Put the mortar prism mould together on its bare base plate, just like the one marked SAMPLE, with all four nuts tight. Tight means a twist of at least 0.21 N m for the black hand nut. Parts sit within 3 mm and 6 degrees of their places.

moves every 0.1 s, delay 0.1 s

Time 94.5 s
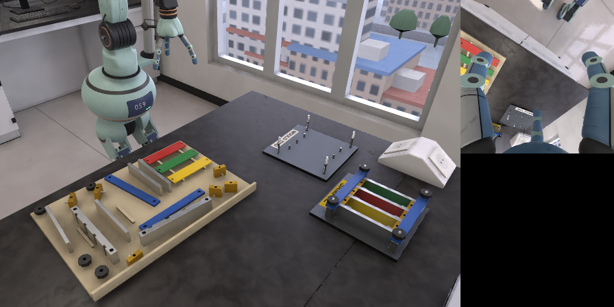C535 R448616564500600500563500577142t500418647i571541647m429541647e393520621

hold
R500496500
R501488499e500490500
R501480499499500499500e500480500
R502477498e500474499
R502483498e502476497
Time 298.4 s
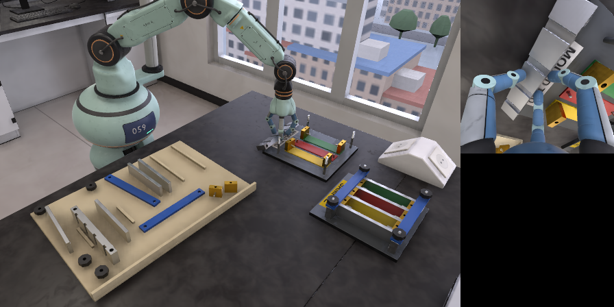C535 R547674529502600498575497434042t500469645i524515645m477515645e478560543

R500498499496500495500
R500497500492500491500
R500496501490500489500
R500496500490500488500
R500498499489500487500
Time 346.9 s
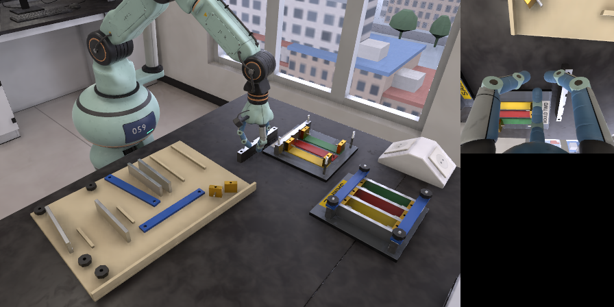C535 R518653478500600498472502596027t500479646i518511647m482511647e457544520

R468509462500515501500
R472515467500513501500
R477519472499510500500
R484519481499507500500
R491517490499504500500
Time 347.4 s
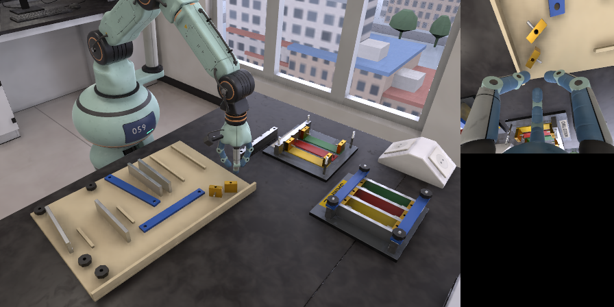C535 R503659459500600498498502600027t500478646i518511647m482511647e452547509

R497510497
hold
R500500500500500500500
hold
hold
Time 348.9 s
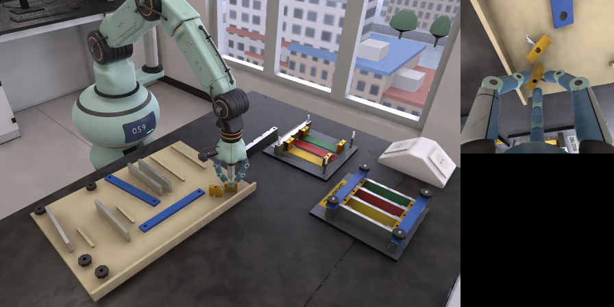C535 R500670456500600497501503600027t500478646i518511647m482511647e453552506

Rt500505500i496497500m504497500
hold
Rt500505500i495497500m505497500
Rt500499500i495497500m505497500
Rt500499500i499500500m505497500
Rm506496499
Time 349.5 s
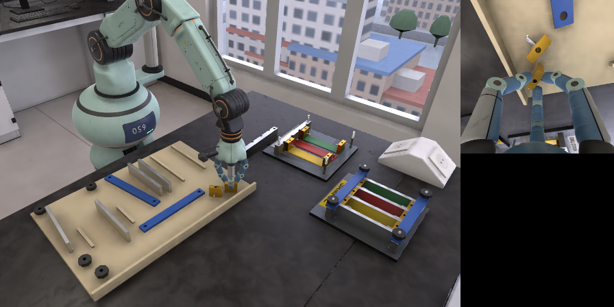C535 R500670456500600497501503600019t500482647i514509647m486509647e453552506

Rm506496499
Rt500503499i496497498m503497498
Rt500507497i492494496m506495496
Rt500511496i488492494m509493494
Rt500511495i491494495
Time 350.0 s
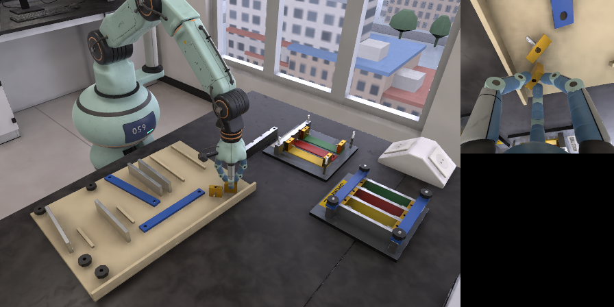C535 R500670456500600497501503600013t500481647i511507646m491506647e453552506

Rt500511495i495495497m507493495
R500498500t500510496i497494498
R500497500m505492496
R500495500
R500493500i493494496m508493495
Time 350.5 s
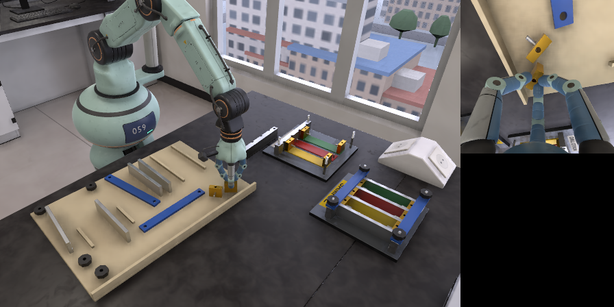C535 R500669456500600497501503600009t500482647i508506645m493506646e453552506

R500491500
R500491501
R500491501
R500491500
R500494500
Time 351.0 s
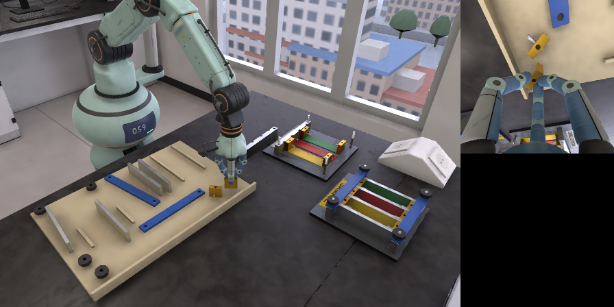C535 R500665457500600497501503600008t500481647i507506645m494506645e452550507

hold
hold
R500492500
R499482499
R493473498500502500500
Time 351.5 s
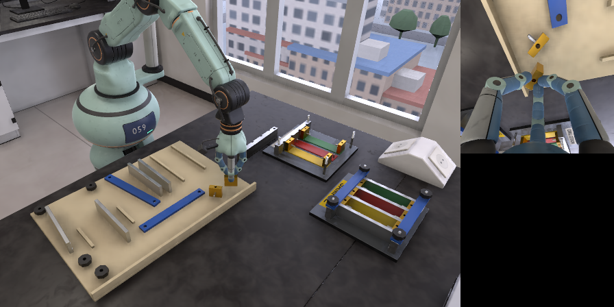C535 R501662457500600497501503600008t500481647i507506645m494506645e451548507

R486469496500506500500
R473470493500512500500
R461474490500517501500
R453481488500520501500
R450488487500522501500
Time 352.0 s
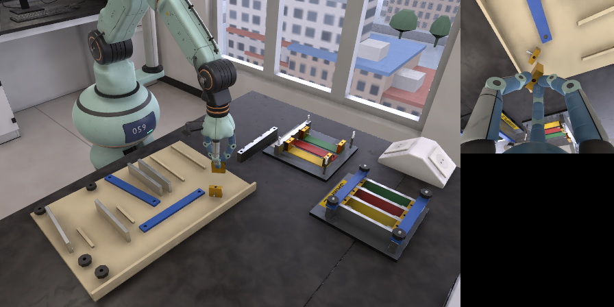C535 R489647454499600497518503598008t500481647i507506645m494506645e442538510

R450494486500522501500
R450497486500522501500
R450499487500522501500
R450499487500522501500i495494496m506493495
R449500486500522501500
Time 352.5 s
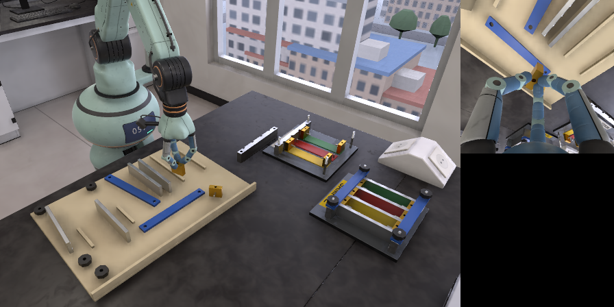C535 R462644447498600498556503583008t500481647i507506645m494506645e429531509

R449500486499522501500
R450499486499522501500
R449499487500522501500
R450500487500522501500
R449500486500523501500
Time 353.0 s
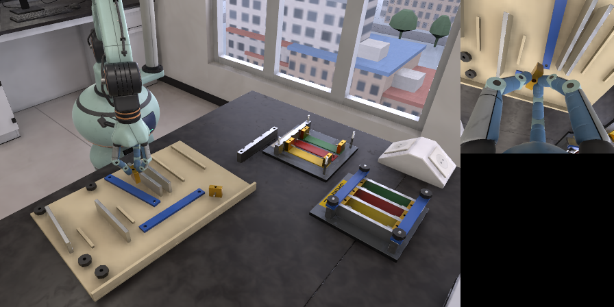C535 R434644439496600499585504552008t500481647i507506645m494506645e417529506

R449500486500522501500
R450499487500522501500
R450499487500522501500
R449500486500522502500
R450500486500522502500
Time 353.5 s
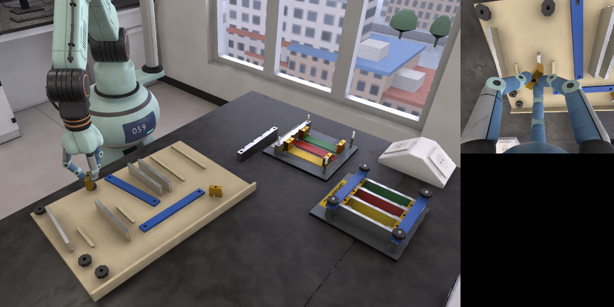C535 R406644432495600501599504511008t500481647i507506645m494506645e405530501

R450499487500522501500
R449500487500522501500
R450500487500522501500
R450500486500522501500
R451500486500521501500
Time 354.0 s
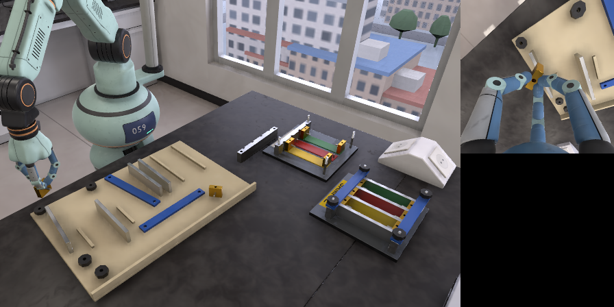C535 R378644425495600504595506469008t500481647i507506645m494506645e392536495

R455500488500519501500
R461501490500517501500
R471502493500513501500
R480502495500509500500
R490501497
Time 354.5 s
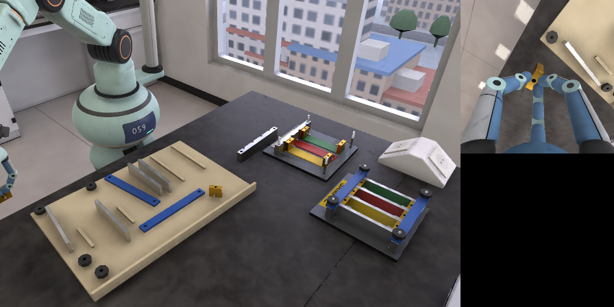C535 R355645419496600506579507439008t500481647i507506645m494506645e381544489

hold
R500499500499500501500
hold
hold
R500500500
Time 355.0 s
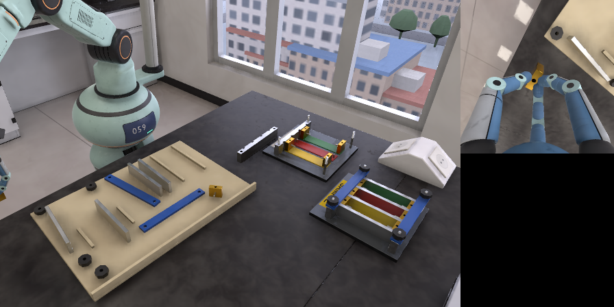C535 R353645418496600506577507436008t500481647i507506645m494506645e379545489

B500501500
B500502500
B500504500
B500506500
B500508500
B500509500
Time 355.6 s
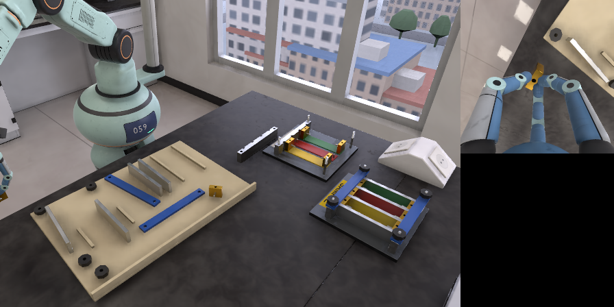C535 R354645419496600506577507436008t500481647i507506645m494506645e380545490

B500511500
B499512500
B499514500
B500516500
B500517500
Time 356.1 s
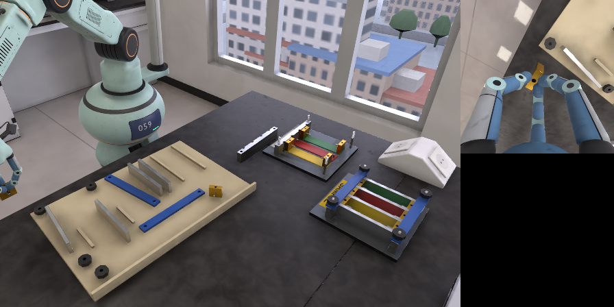C535 R358645424496600506577507436008t500481647i507506645m494506645e384545495

B500518500
B499520500
B499522500
B499523500
B500524500
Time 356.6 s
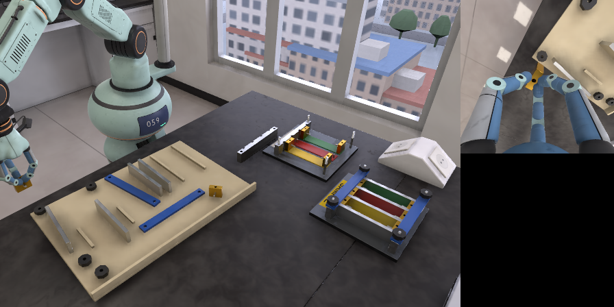C535 R364645432496600506577507436008t500481647i507506645m494506645e391545503

B500526500
B499528500
B499529500
B499529500
B499530500
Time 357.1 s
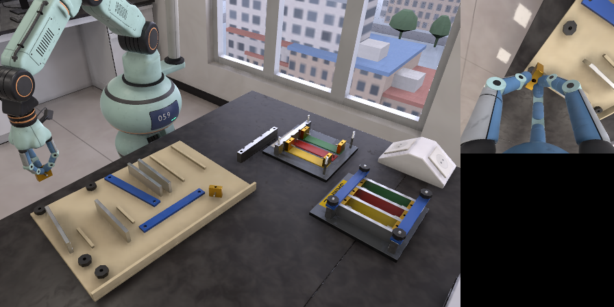C535 R374645443496600505577507436008t500481647i507506645m494506645e400545514

B499532500
B500533500
B500534500
B499535500
B499535500
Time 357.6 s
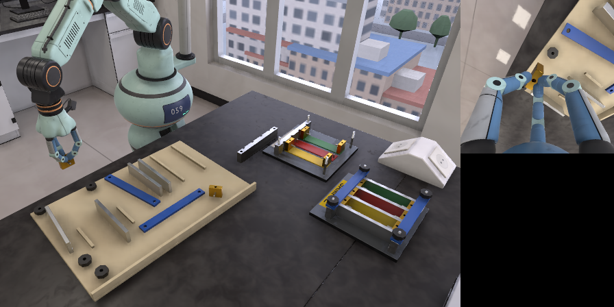C535 R385645457496600506577507436008t500481647i507506645m494506645e412545527

B499536500
B499537500
B499538500
B499539501
B499539501
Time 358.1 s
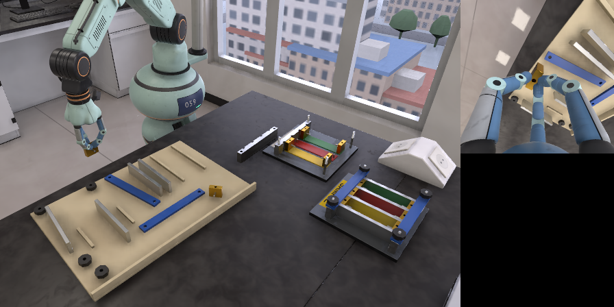C535 R398645472496600506577507436008t500481647i507506645m494506645e425545543

B499539500
B499539499
B499540500
B499540500
B499541500
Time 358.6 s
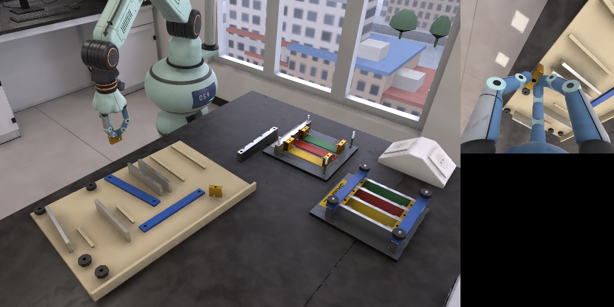C535 R412645489496600506577507436008t500481647i507506645m494506645e439545559

B499541500
B499540500
B499540500
B499541500
B499541500
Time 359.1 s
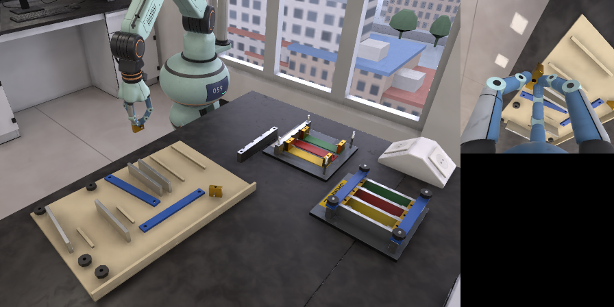C535 R426645506496600506577507436008t500481647i507506645m494506645e453545576

B499540500
B499539500
B499539500
B499540501
B500539501
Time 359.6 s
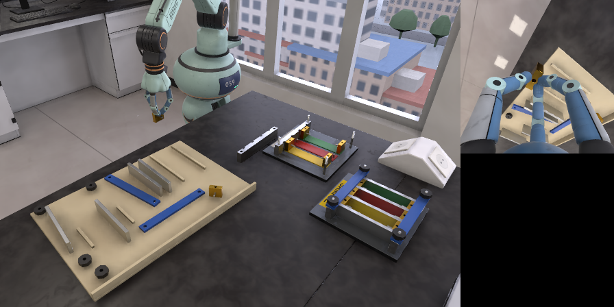C535 R441645523496600506577507436008t500481647i507506645m494506645e467545593

B500538500
B499537499
B499537500
B499536500
B499536500
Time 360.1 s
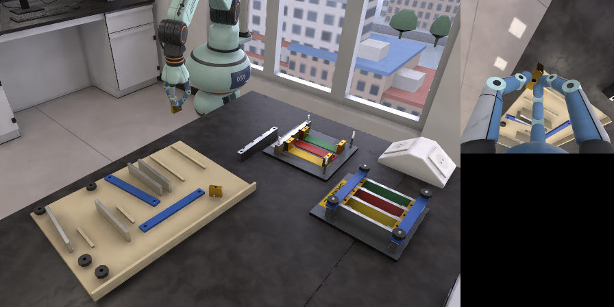C535 R454645538496600506577507437008t500481647i507506645m494506645e481545609

B499534500
B499533500
B499532500
B499531500
B500530500
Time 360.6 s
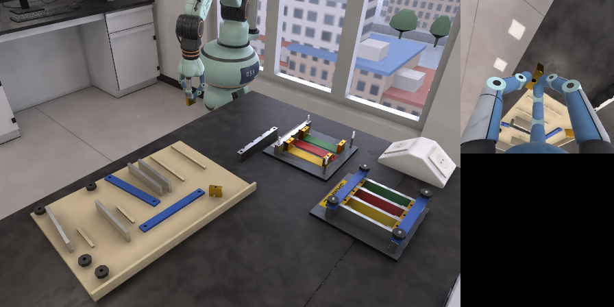C535 R466645553496600506577507437008t500481647i507506645m494506645e493545624

B500529500
B499527500
B499526500
B499525500
B500524500
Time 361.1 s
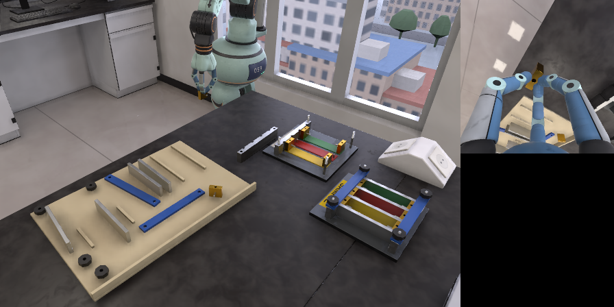C535 R476645565496600505577507437008t500481647i507506645m494506645e503545636

B500522500
B500521500
B499519500
B499517500
B499516501
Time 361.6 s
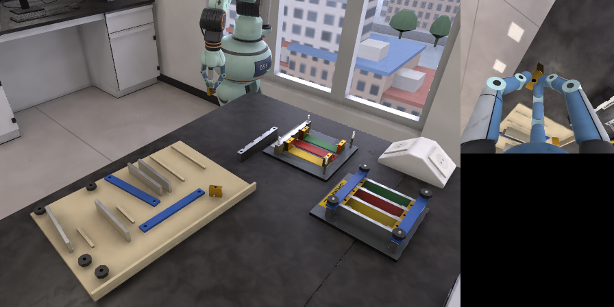C535 R484645574495600505577507437008t500481647i507506645m494506645e511545645

B500515501
B500513500
B500511499
B500510500
B500508500
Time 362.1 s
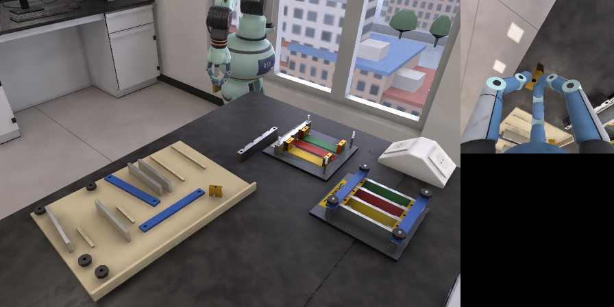C535 R489645580495600505577507437008t500481647i507506645m494506645e516545651

B500506500
B500505500
hold
B500501500
B503501500
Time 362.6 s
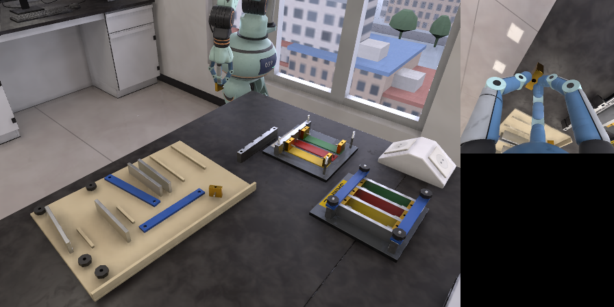C535 R491645582496600505577507437008t500481647i507506645m494506645e518545653

B512500500
B522500500
R503500498501500500500 B533500499
B542500499
B549499499
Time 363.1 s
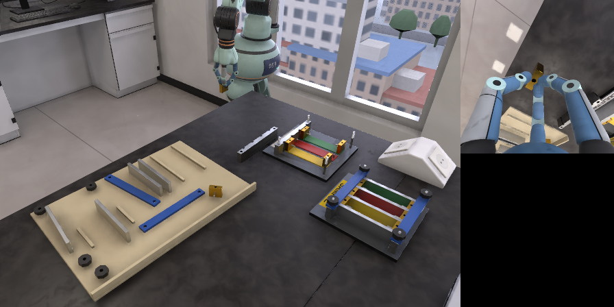C535 R497645577496600506577507437008t500481647i507506645m494506645e524545647

B556499499
B560499499
B564499499
B567499499
B568499499
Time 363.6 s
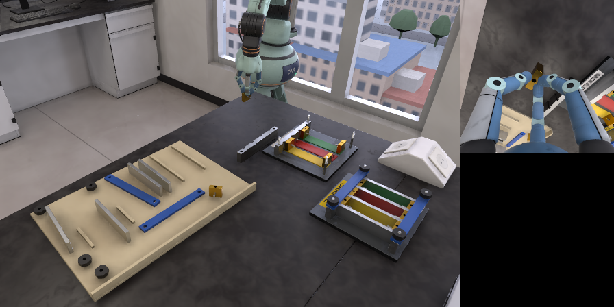C535 R520645556496600506577507436008t500481647i507506645m494506645e547545626

B567499499
B564499499
B560500499
B555500499
B547499499
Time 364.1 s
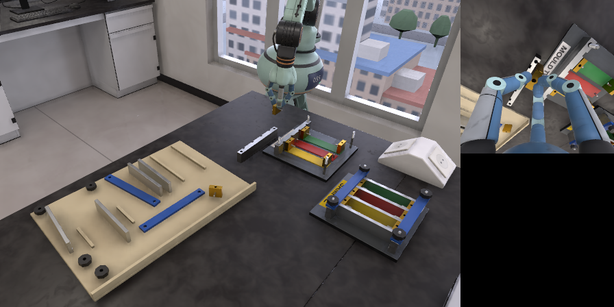C535 R546645532496600506576507436008t500481647i507506645m494506645e573545602

B540499499
B531500500
B522500500
B512500500
hold
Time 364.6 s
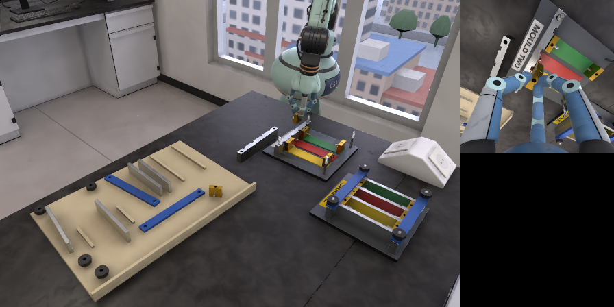C535 R561645518496600506576507436008t500481647i507506645m494506645e588545588

hold
hold
Ri494495496m507494495
hold
hold
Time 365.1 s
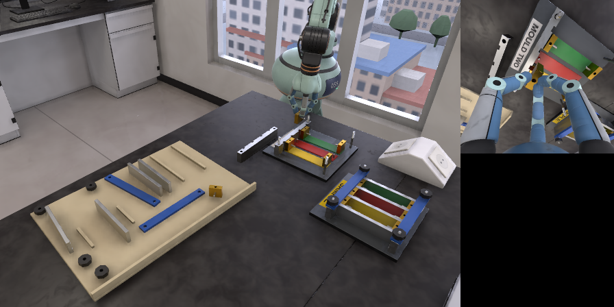C535 R562645518496600506576507436008t500481647i507506645m494506645e589545588

hold
hold
R503503500
R506507500
R505516500
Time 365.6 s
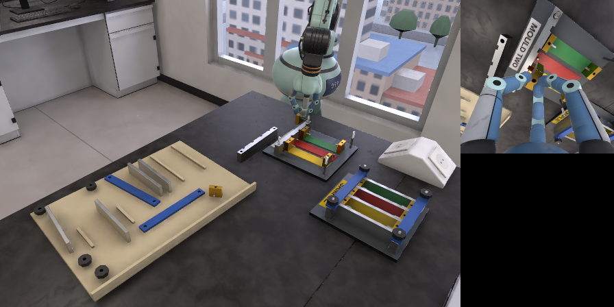C535 R563646518496600506576507436008t500481647i507506645m494506645e589545588

R502524501
R501529500
R500527500
R500522500
R500515500499500500500
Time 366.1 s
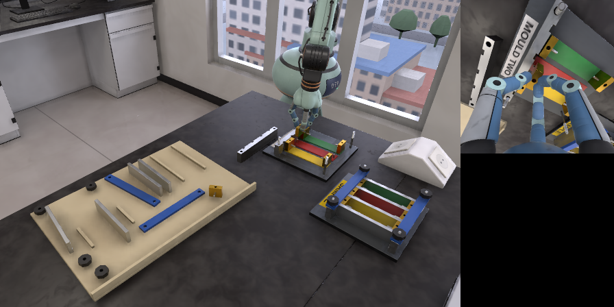C535 R563659518496600506576507436008t500481647i507506645m494506645e589550584

R500508500
R500502500
hold
hold
R500500501501501501500
R499501501
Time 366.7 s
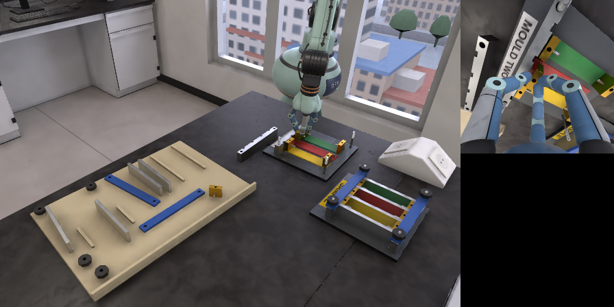C535 R563662518496600506576507436008t500481647i507506645m494506645e588552583

R498501501501501501500
R498501501502501501500
R499502501
hold
R500502500
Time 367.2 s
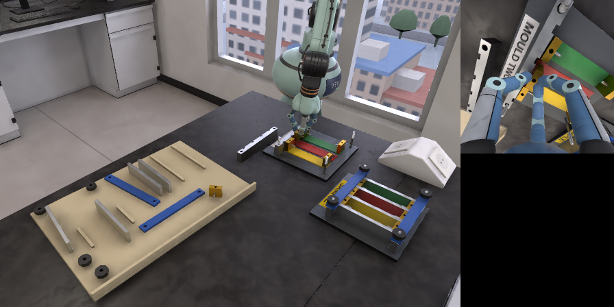C535 R563663518494600508575510435008t500481647i507506645m494506645e588554582

R500503500
R500503500
R500502500
hold
hold
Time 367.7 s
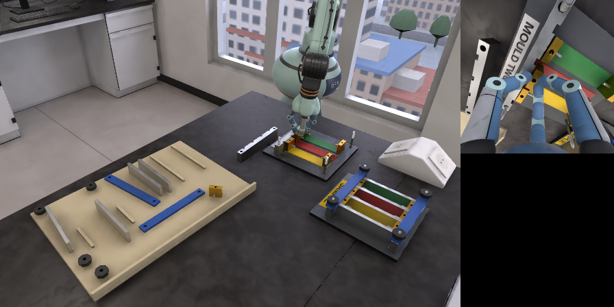C535 R563665518494599508575510435008t500481647i507506645m494506645e588554582

Rt500509496i496495497m505495496
Rt500504498i502499499m498499499
Rt500499499i509503501m490503501
Rt500497500i511504502m488504502
R500501500t500497500i512504502m488504502
Rt500497500i506503501
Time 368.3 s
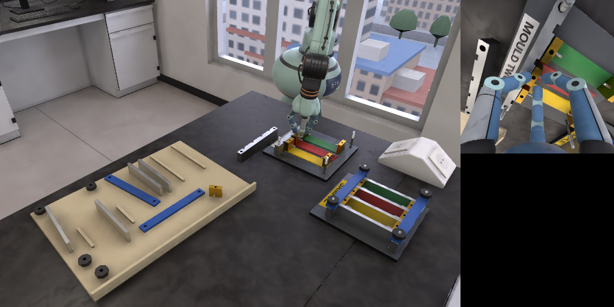C535 R563665518494599508575510435021t500480646i515509646m485509646e588554582

Rt500497500i502501500m498501500
hold
Rt500498501
hold
Rt500499501
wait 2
R500492500
R499481500t500494501i504503501m496503500
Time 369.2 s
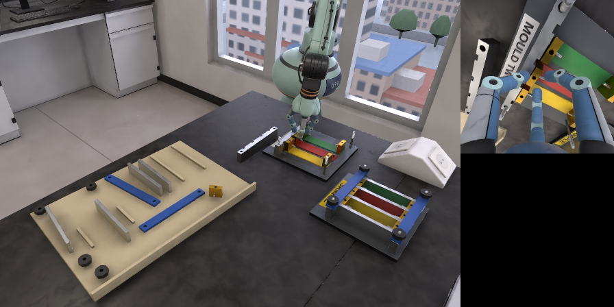C535 R563665518494599508575510435028t500478647i519511646m481511647e588554582

R495470500t500495500i504503500
R488463499499500500500m496502500
R473468498i502501500
R458478497499500499500
R449490496498500498500
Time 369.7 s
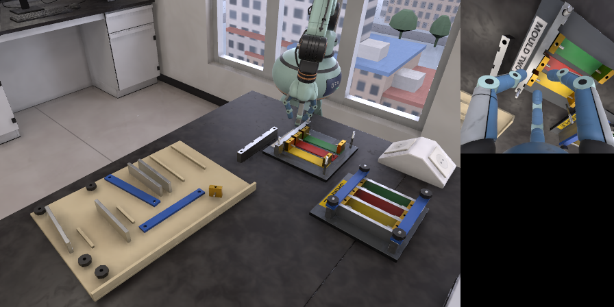C535 R557649518494600507575509435038t500473647i523514646m477513647e586548586

R448500496
R452509497498500499500
R460516497
R473519498498500500500
R486518499
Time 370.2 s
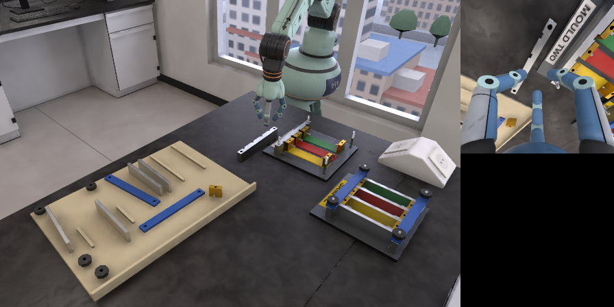C535 R531650516497600504575505434038t500472647i523514647m477513647e571559585

R495510500
R499503500
hold
hold
R500511499
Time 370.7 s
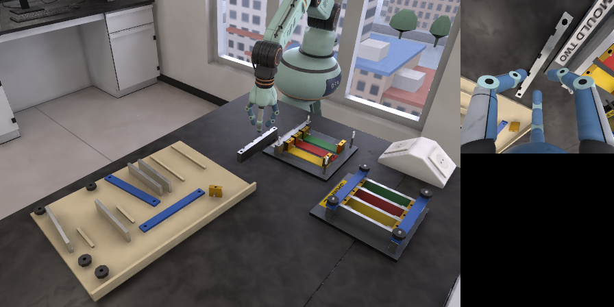C535 R527655516497600503575504434038t500472647i523514647m477513647e569562584

R501522499
R501528500
R500528500
R500526500
R500521500
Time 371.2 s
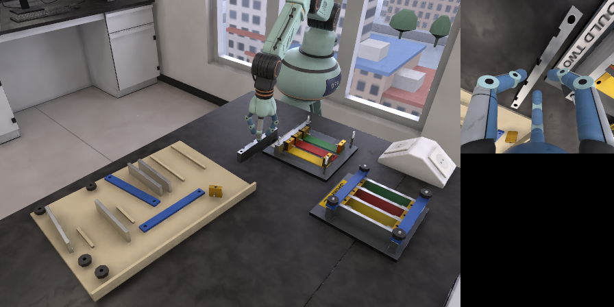C535 R527666516497600503575504434038t500472647i523514647m477513647e568568582

R500513500
R500506500
hold
hold
Rt500506500i496497500m505498500
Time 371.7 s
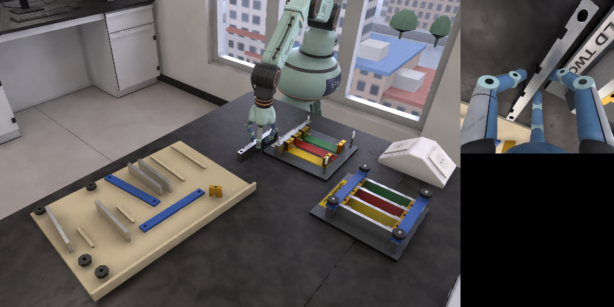C535 R527673516497600503575504434038t500472647i523514647m477513647e567571581

hold
Rt500506500i495497500m505497500
Rt500506500i495497500m505497500
Rt500506500i499500500m505497500
Rt500501499m505497499
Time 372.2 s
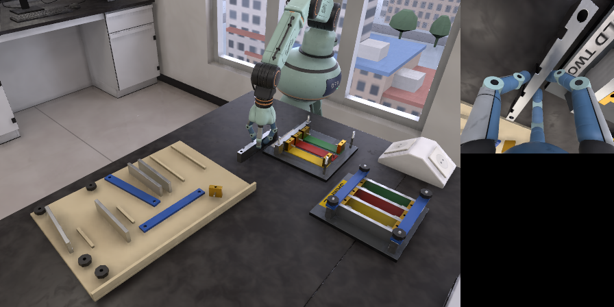C535 R527673516497600503575504434027t500479647i519511647m482511647e567571581

Rt500500499m506496499
Rm506495499
hold
Rm506495499
Rm506495499
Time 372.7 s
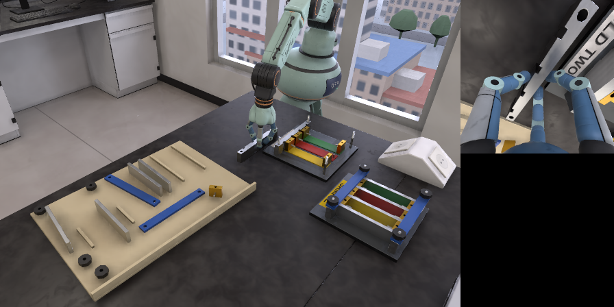C535 R527673515497600503575504434024t500479647i519511647m486510648e567571581

Rm506494499
Rm507493498
Rm507493498
Rt500506498i494496498m508492495
Rt500515493i483490491m518486486
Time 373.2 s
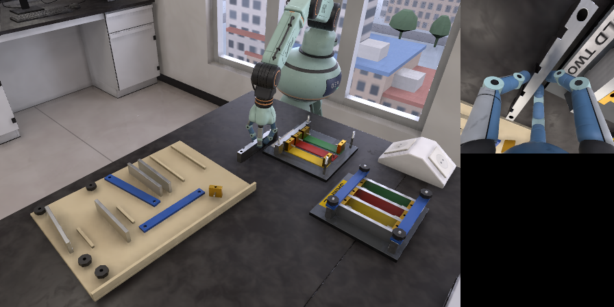C535 R527673515497600503575504434022t500478647i519511647m490509649e567571581

Rt500523489i475485484m527481477
Rt500524486i476485482m527479475
Rt500524487i481486486m523480479
Ri481486486
R500498500
